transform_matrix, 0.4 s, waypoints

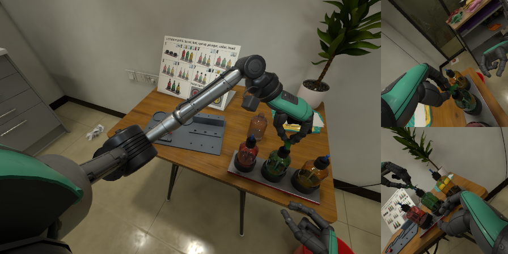R 376 -103 818, 53 84 -14, 84 -54 0, 15, tips 15 32 124, 23 62 125, 6 62 125, -10 40 66, -21 39 60. L 506 -45 949, 3 -18 -98, -7 98 -19, 4, tips 15 -38 124, 23 -56 126, 7 -56 125, -10 -40 66, -21 -39 60. Base. Head 27 39. Camera 128 39 1303, 61 35 -71, 45 -89 -5
right matrix: 0.074 0.843 0.532 0.376 0.117 -0.537 0.835 -0.103 0.990 0.000 -0.138 0.818; gripper: 0.015; thumb: 0.015 0.032 0.124; index: 0.023 0.062 0.125; middle: 0.006 0.062 0.125; ring: -0.010 0.040 0.066; little: -0.021 0.039 0.060
left matrix: -0.997 -0.069 0.029 0.506 -0.073 0.980 -0.184 -0.045 -0.015 -0.185 -0.983 0.949; gripper: 0.004; thumb: 0.015 -0.038 0.124; index: 0.023 -0.056 0.126; middle: 0.007 -0.056 0.125; ring: -0.010 -0.040 0.066; little: -0.021 -0.039 0.060
base: 0.000 0.000 0.000
head: 0.470 0.679

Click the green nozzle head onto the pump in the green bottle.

right index: 0.023 0.062 0.126; middle: 0.006 0.061 0.125
left matrix: -0.997 -0.072 0.005 0.508 -0.072 0.994 -0.084 -0.048 0.001 -0.085 -0.996 0.947; thumb: 0.015 -0.037 0.125; index: 0.023 -0.056 0.125; middle: 0.006 -0.056 0.126
